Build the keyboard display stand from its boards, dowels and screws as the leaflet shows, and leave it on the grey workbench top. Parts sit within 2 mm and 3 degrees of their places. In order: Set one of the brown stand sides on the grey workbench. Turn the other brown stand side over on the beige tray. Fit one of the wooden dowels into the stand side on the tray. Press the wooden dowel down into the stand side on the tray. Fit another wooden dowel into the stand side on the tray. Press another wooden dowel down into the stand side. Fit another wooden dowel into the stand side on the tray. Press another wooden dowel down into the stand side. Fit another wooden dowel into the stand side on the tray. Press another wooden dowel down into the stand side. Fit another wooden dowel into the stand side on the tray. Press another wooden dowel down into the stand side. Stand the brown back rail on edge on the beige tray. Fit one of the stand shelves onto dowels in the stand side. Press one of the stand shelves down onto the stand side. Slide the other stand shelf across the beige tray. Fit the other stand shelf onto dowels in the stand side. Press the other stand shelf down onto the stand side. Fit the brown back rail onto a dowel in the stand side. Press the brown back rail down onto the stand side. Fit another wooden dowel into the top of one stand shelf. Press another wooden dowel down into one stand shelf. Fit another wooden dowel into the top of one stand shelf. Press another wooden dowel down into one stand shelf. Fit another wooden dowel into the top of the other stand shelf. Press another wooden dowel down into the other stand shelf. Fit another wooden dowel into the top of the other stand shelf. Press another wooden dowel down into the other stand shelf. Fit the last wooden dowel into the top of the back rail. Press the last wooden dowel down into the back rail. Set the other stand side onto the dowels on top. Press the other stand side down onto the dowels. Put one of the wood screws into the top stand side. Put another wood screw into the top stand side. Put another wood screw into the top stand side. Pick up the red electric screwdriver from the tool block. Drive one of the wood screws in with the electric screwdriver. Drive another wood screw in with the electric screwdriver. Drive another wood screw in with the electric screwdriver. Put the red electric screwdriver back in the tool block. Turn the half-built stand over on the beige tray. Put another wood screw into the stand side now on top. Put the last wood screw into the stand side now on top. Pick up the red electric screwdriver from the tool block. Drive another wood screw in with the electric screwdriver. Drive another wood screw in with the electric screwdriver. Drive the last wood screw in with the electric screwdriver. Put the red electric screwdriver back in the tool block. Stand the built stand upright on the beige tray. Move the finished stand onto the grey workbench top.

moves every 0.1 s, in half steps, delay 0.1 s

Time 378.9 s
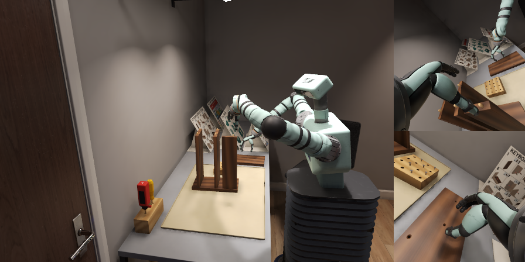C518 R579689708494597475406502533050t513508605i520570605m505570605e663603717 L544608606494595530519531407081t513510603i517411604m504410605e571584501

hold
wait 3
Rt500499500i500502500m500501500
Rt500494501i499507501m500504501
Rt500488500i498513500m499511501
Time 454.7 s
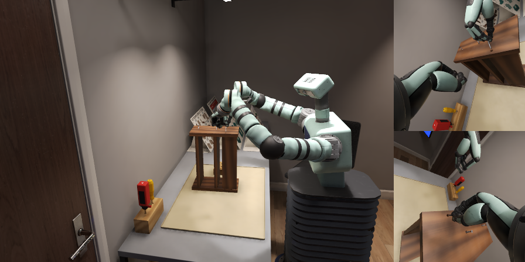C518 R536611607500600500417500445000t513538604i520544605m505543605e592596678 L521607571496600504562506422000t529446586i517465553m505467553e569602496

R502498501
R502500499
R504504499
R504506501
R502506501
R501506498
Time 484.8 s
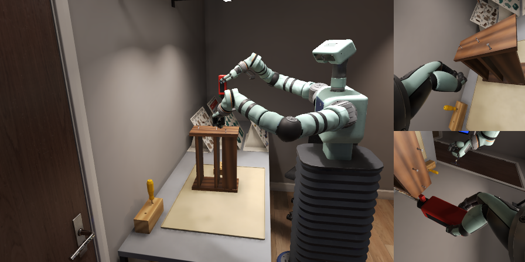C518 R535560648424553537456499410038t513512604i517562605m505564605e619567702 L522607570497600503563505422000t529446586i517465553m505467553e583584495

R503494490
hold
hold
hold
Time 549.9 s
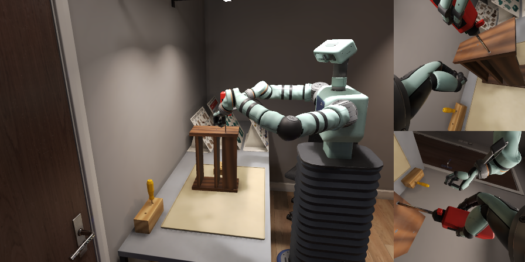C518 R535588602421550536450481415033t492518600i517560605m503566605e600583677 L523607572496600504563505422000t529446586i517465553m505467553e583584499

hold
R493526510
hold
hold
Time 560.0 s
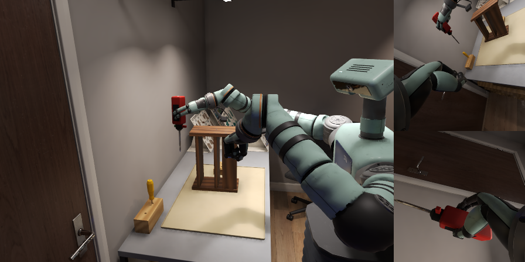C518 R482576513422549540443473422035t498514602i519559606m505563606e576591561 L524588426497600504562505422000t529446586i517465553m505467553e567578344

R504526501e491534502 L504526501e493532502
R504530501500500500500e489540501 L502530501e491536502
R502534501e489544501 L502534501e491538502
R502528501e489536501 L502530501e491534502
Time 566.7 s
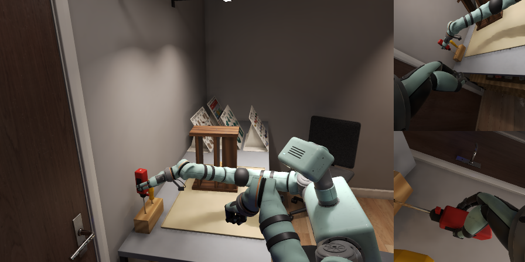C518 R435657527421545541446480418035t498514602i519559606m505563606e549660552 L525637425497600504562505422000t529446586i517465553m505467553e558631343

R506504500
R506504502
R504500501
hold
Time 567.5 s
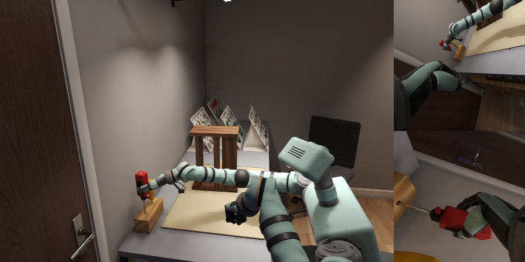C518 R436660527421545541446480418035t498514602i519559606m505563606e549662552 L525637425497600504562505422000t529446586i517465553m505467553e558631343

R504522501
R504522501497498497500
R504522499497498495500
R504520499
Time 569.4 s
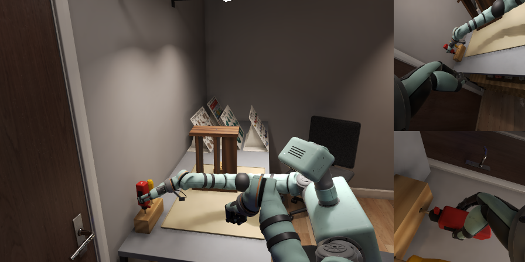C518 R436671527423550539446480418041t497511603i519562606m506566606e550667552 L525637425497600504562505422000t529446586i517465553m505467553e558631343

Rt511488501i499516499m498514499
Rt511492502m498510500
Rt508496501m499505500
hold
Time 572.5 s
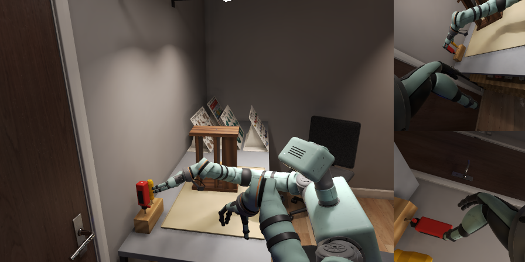C518 R457653517423550539446480418068t512499605i518579605m504580605e554665561 L525637425497600504562505422079t514507604i518416606m503415606e558631343

hold
R504494501 L504494501m500497500
R506480500499500502500e502484499 L506484500499500502500e499490502
R506462500e508464494 L508466500e506472500
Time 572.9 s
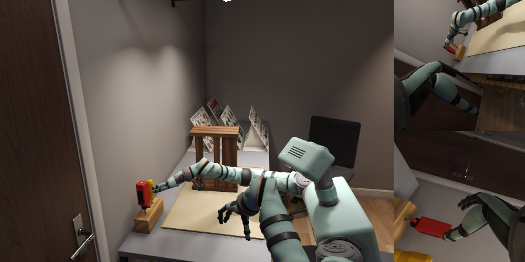C518 R457652517422550539446480418068t512499605i518579605m504580605e555664561 L525636425496600504562505422081t513510603i518414605m504411605e558630343

R508446500501500502500e512452487 L510450501501500502500e506458502
R508440500e513448483 L508444500e503454503
R504448501e511448482 L504448499e503454505
R500460500e511454484 L499458502e503458503
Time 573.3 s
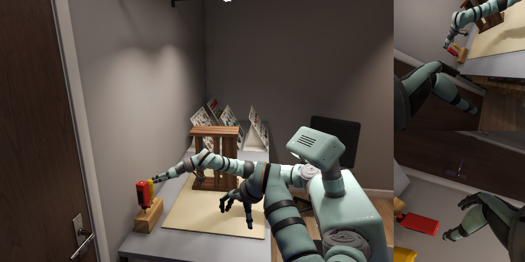C518 R458639516422548539446479418068t512499605i518579605m504580605e557652558 L527624425495600505562507422081t513510603i518414605m504410605e560619344

R499466502e511460484 L497464503e503460503
R499468502e511460484 L498464501e503460503
R499474502498500499500e511462484 L498470501e506462502
R499488502e509474484 L498484501498500499500e504470499
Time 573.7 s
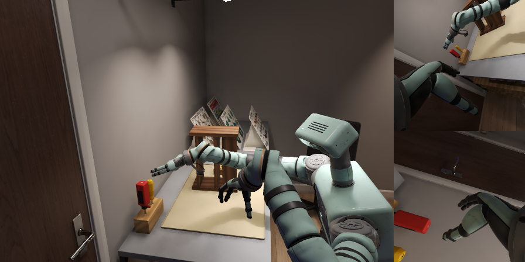C518 R457633517422549539446479418068t512499605i518579605m504580605e559644556 L526618425495600504562506422081t513510603i518414605m504410605e561612344

R500500500501500498500e503492488 L499496502
L499500502501500498500
hold
hold
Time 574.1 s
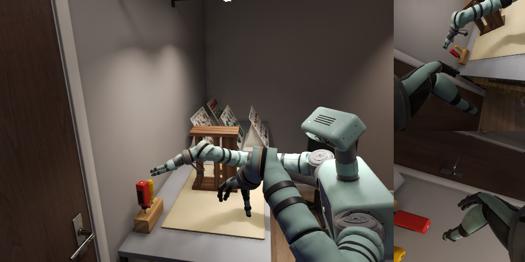C518 R457633517423550539446480418068t512499605i518579605m504580605e561641554 L525617425497600504562505422081t513510603i518414605m504410605e562609344

hold
R515490500511500505500t500501500i500499500m500499500 L496494501490506514500t499499501i500499500m500501500
R521490500522500511500m500498500 L482494503481510524500t499498501i500499500m500503500
R520492502526500512500t500505501i500496501 L476496505476512524500i500499500
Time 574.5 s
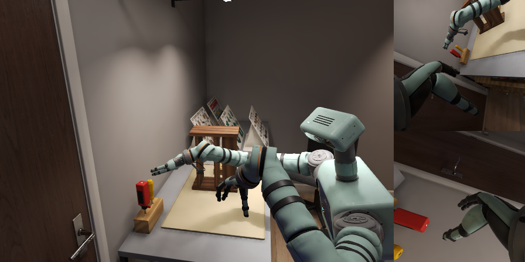C518 R458632516421545542446484417067t513500605i518579605m504580605e561642555 L523617425490600499560505420081t513510603i518413605m504411605e561609344

R518492501526500512500t500501500i500498500m500498500 L474498505474512524500t500497501i500502500
R519492499526500512500t500503500i500497500 L474498503476512526500t500497501i500502501
R521492500528500512500t500508500i499494500m500497500 L475500501476512526500t500491502i500505501m500503500
R521490500528500512500t500499500i499500500m499500500 L477500502474514524500t500498500i500501500m500501500
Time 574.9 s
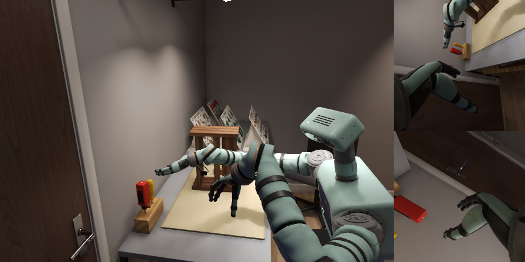C518 R462631517417526550448498415059t513504605i518574605m504577605e563643558 L515618425469593481550499414078t512505605i518415606m504414605e554609350

R521490500526500512500t500504500i500497500m500497500 L478502504474514524500t500495501i500505501m500502500
R519492499526502512500t500497500i500502500m500499500 L476504505474512524500t500502499i500500499m500502500
R518492501526502512500t500499499i500501500m500498500 L476506503473512521500t500499500i500501500
R518492501526500512500t500502500i500498500 L478506504473512521500t500492501i500504501m500503500
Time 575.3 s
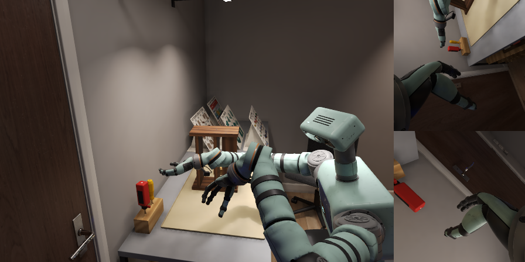C518 R466629516416510554447509416057t513505605i518574606m504575605e564644560 L509619425453583469543491410073t513503605i518419606m504416605e551610353

R521492500526500512500t500499500i500499500m500498500 L478508504473512521500t500498500i500502500m500504500
R521492500526500512500t500503500i500498500 L478508504473512521500t500499500i500502500m500501500
R518492501526500512500t500508500i500495500m500496500 L478508504473512521500t500504499i500498499m500502500
R518492501526500512500t500499500i500499500m500499500 L480510505471512521500m500501500
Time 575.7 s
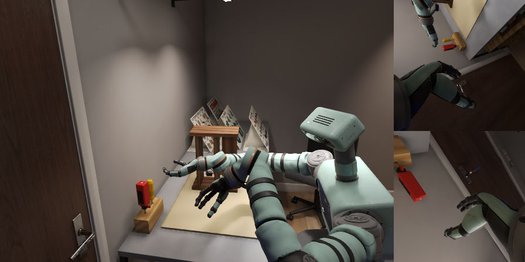C518 R470627517416489554445522419052t513507605i517571606m504573605e567645563 L502621426436564457536476410068t513500605i518421606m504419605e546613357

R518492501526500512500t500505500i500495500m500496500 L480512505471512521500t500497500i500502500m500502500
R518492501528502512500t500497500i500502500m499500500 L480512505473512521500t500500499i500501500m500502500
R518492501527502514500t500500499i500501500m500499500 L480512505473512521500t500497500i500504500m500505500
R518492501526500512500 L482514503471510521500t500497500i500504500
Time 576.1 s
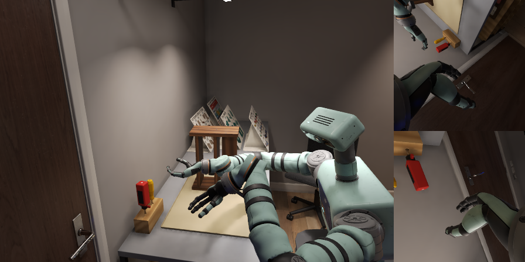C518 R473626517418473551443532424049t513509605i517570606m503571605e568645565 L497623426424545453533464413066t513500605i518421606m504421605e544616359

R518492501526500512500m500499500 L482514503471510521500t500495500m500505500
R520490502526500512500i500499500 L484514506471510521500t500499500i500499500m500501500
R518492501526500512500t500501500m500499500 L484516506471510521500t500494500i500503500m500502500
R518492503525500514500m500499500 L484516506470510518500t500497500m500502500
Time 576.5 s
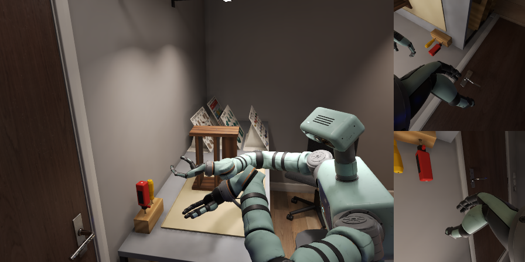C518 R477624517421456543440541432050t513508604i517570606m503570605e571645568 L492626427415521451534450420059t513496605i518424606m504425605e541620361

R518492503526500512500t500502501i500498500m500498500 L484516504470508518500t500496500i500503500
R518492503526502512500t500505500i500498500 L486516504471510521500t500500499m500502500
R518490501526502512500t500502500m500498500 L488516505471510521500t500501500i500499500m500501500
R518490501528500512500t500504500i500498500 L488518505471508521500t500495500i500503500m500502500
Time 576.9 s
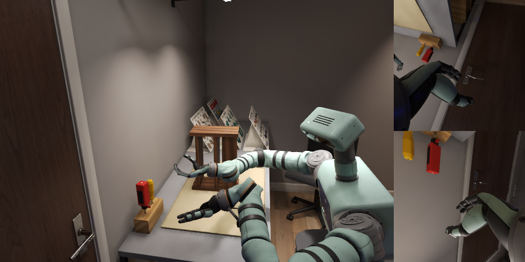C518 R481623517426441533435548441045t513511604i517568606m503569605e573644570 L488630428410497456536438430053t513493604i518427606m504428605e540626362

R518490501528500512500t500509499i500494499m500496499 L488518505471508521500t500498500i500501500m500502500
R518492503526500512500t500503500i500498500m500499500 L488516505471510521500t500497500i500504500m500504500
R518490503526500512500t500499500 L488516505471510521500t500499500i500501500m500501500
R518492501526500512500m500500501 L490518505471508521500t500492500i500505500m500503500
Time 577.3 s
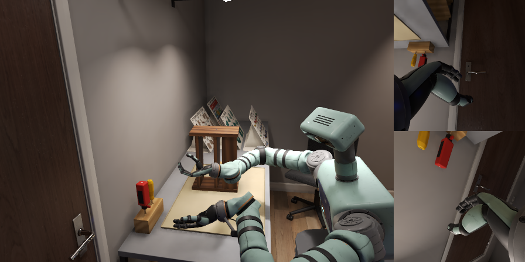C518 R485621517433428518430554453038t513516604i517565605m503566605e577642574 L484634430410471466544429444048t513490604i518430606m504431605e540632362

R518490503525500514500t500498500i500499500m500499500e511486512 L492518506471508521500t500497500i500503500m500504500
R518490503525500514500i500499500 L492518506471510521500t500498500i500504500
R518490503526500512500 L493516504471508521500t500497500
R518490503528500512500t500501500i500499500m500498500 L493516504471508521500t500499500i500502500m500502500
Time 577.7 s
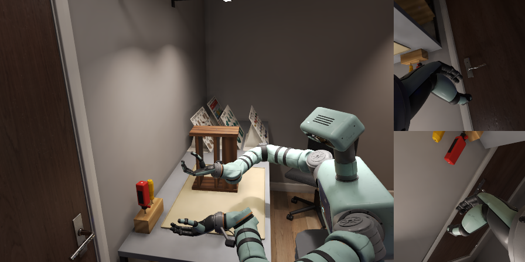C518 R489619517440420503425555464039t513514604i517565605m503566605e580639578 L482638432415451481552426458040t513486605i517434606m504434605e540634361

R518488503528500512500i500498500 L494518507471510521500t500496500i500503500
R518488503526502512500t500505500i500496500 L494518507471508521500t501491498i500508499m500504499
R518490501526502512500t500502500i500498500m500498500 L496516505473508521500t500499500i500502500m500501500
R518490501526500512500t500503500i500497500 L496516505473510521500t500495499i500504499m500503499
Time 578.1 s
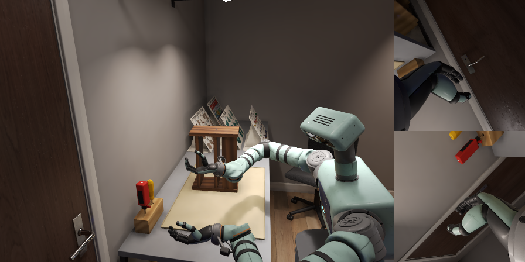C518 R492617517447416486419554476034t513517604i517562605m503564605e583636580 L480642434424435499562427470029t513480604i517439605m504437605e541636360

R518488503526500512500t500501500i501500500m500498500 L496514505471508521500t499502501i501500500m500502500
R518488503526500512500 L498514506471508521500t500498500i500503500m500501500
R516490503526500512500t500499500i500499500 L500514506471510521500t500502501i500500501m500501501
R516490503527500514500t500501500i500499500m500499500 L500514506473508521500t500502500i500499500
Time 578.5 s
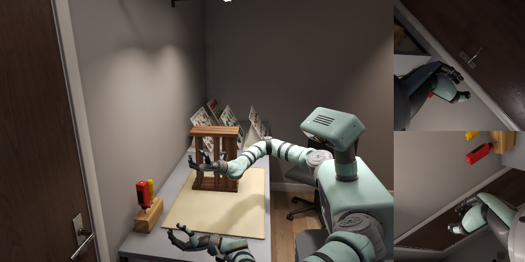C518 R496616517454416471415551486032t513517604i518562605m503562605e586633582 L480645436434427516571432480028t513480604i518440605m504439605e541637360

R518488503527500514500 L500514506473508521500i500499500
R518488503526500512500t500501500 L500512508473510521500e496492505
R518488501526500512500 L502512507473510521500e493488508
R518486501526500512500 L504512507471510523500e496494505
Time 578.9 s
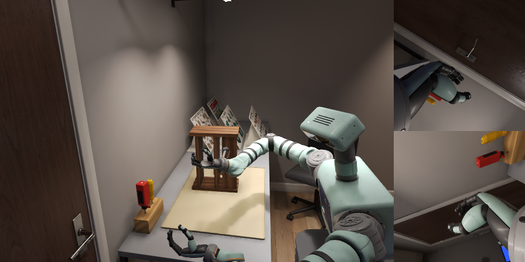C518 R500614517463420452410544497030t513518604i518561605m503561605e591629585 L480649438451422539581443489030t513482604i518439605m504439606e541635361

R516488503524500511500 L504510507473508521500
R512492501515500506500 L503504503486504513500
R506496500506500502500 L502500501495502503500
hold
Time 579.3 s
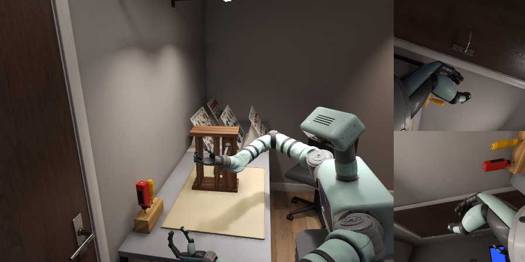C518 R502613517466425443408540502030t513518604i518561605m503561605e594627586 L480651440460423551586450493031t513482604i518439605m504439606e541635361

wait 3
R502496499 L501496498
R501496498
L501496498
hold
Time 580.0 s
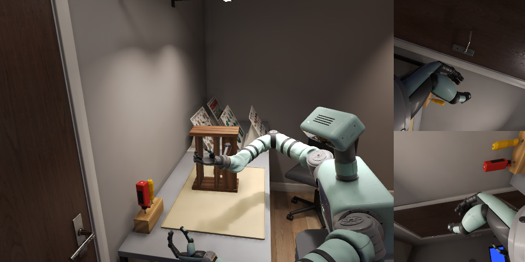C518 R502613517466425443408539502030t513518604i518561605m503561605e594627586 L480651440460424551586450493031t513482604i518439605m504439606e541635361

hold
R511492499511500505500 L505502504489504509500
R516488501522500511500 L506508508477508521500
R518488501526500512500 L505510510472510523500
R518488503528500512500 L507510510472510523500
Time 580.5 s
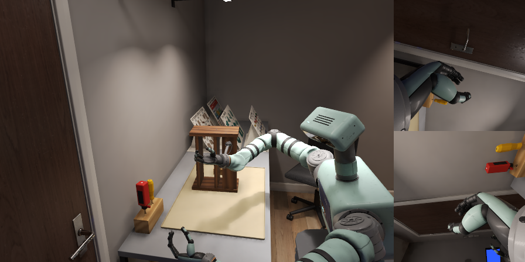C518 R503612517469429437407536505030t513518604i518561605m503561605e595625587 L481652441467426558590456494031t513482604i518439605m504439606e541634361

R518488501528500512500 L509508511473510521500
R518486501526500512500e517478505 L509508511473510521500
R518486501526500512500 L510508509473512521500e493482510
R518486501528500512500 L512506510472512523500
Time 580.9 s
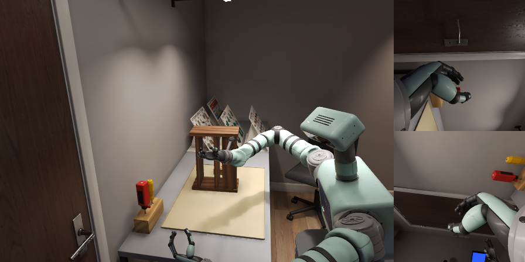C518 R507610517476442422404524512030t513518604i518561605m503561605e601620588 L483655444487437577596472494031t513482604i518439605m504439606e540631362

R518486501528500512500 L513504512472512523500
R519486499525500514500 L515504515473512521500
R519486499525500514500 L515504513473510521500
R518486501526500512500 L515504513473510521500
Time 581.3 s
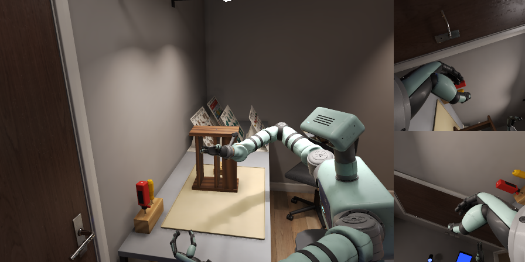C518 R511608517480455413402513516030t513518604i518561605m503561605e604617589 L486657447502452588598486490031t513482604i518439605m504439606e539628363

R518486501526500512500 L515504513473512521500
R518488501524500511500 L515502513475512520500
R513490499515500506500 L510500509483508514500
R505494497506500502500
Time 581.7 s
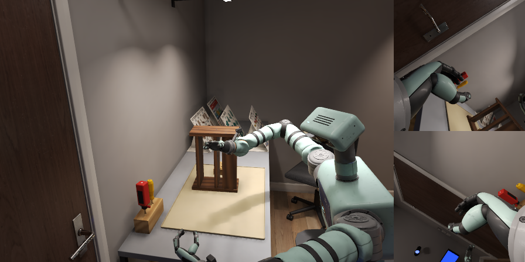C518 R515606518483473405402500518030t513518604i518561605m503561605e609613590 L489660451517473595599500483031t513482604i518439605m504439606e538624365

hold
L502496499
R502498499
hold
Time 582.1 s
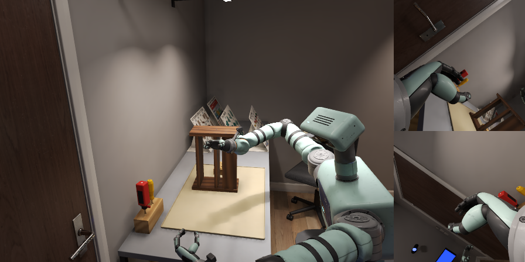C518 R515606518483474405402500518030t513518604i518561605m503561605e609613590 L489660451517475595598501482031t513482604i518439605m504439606e538623365

hold
L502498499
hold
R503498497
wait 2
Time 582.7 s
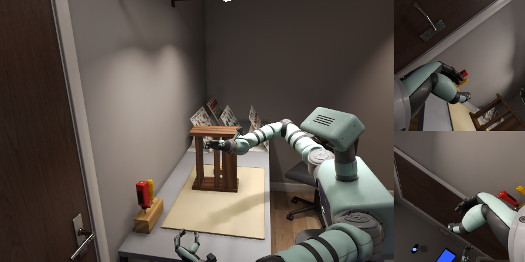C518 R515607517483474405402500518030t513518604i518561605m503561605e609613590 L489660451517475595598501482031t513482604i518439605m504439606e539623365

R509468498
R513440498
R516432496
R514436496
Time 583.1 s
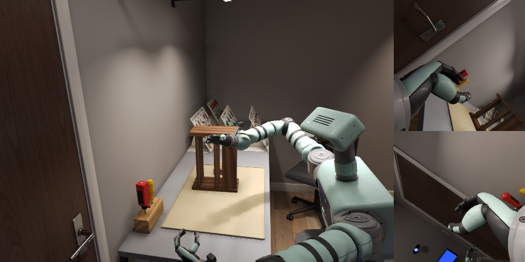C518 R516599517483474405402500518030t513518604i518561605m503561605e610611589 L489660451517475595598501482031t513482604i518439605m504439606e539623365

R509460496
hold
hold
hold
